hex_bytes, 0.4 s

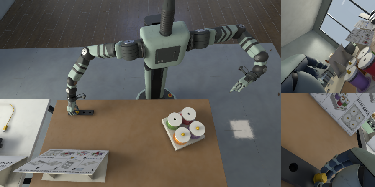R -554 1076 447, 1 100 0, -33 0 -95, 16, tips 13 25 105, 18 53 105, 4 54 105, -11 51 102. L 531 849 473, -50 78 -38, 62 62 48, 61, tips 13 11 103, 13 -89 104, 6 -36 62, -8 -34 56. Base. Camera 1106, -4 87 48, 100 5 0

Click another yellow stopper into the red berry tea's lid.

800800800800800800DEF8007EC8038017FB8048007B48017FF7AB8028008008008008008003FF800800800800800800800800800800800800800800800
